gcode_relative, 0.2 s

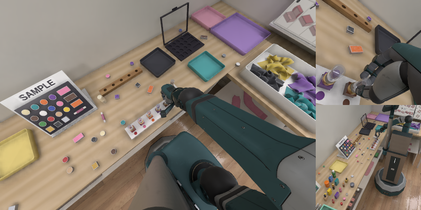R 151 368 91, -2 -2 -100, 29 96 -3, 13, tips 16 32 124, 22 60 125, 4 60 125. Base. Head 52 69. Camera -25 217 606, 23 28 -93, 78 -62 0

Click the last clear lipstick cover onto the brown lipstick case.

G91 G1 X-0.1 Y-0.1 Z2.5 A0.0 B0.0 C0.0 S0.2
